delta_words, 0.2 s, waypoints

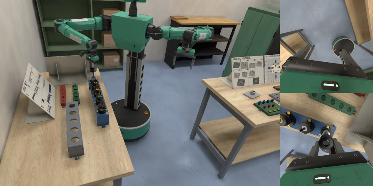R -327 732 1399, 0 100 0, -76 0 65, 49. L 343 536 1176, 0 100 0, -93 0 36, 110. Base. Camera 960, 5 56 83, 100 -9 0

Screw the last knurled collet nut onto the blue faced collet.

R right 2 down 20 ccw 1 close 10 L right 0 tipaway 0 B500500500
